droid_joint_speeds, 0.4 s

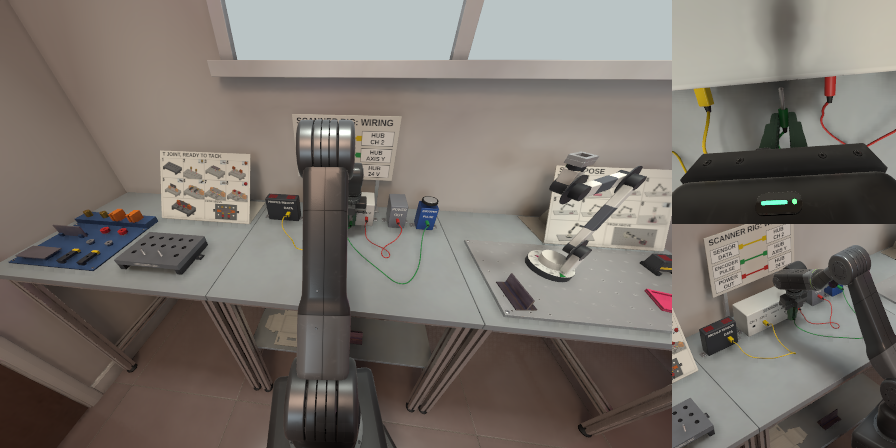R joints 7 43 69 -1 60 5, 651 -142 55, 13 -3 -99, -21 -98 0, 12. Torso joints 392. Base. Head -6 36. Camera -81 -9 589, 80 -8 -59, -10 -100 0

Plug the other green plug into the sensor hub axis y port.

[0.01, 0.02, -0.03, 0.00, 0.01, -0.01, 0.94, 0.000, 0.000, 0.000, 0.000, 0.00, 0.00]
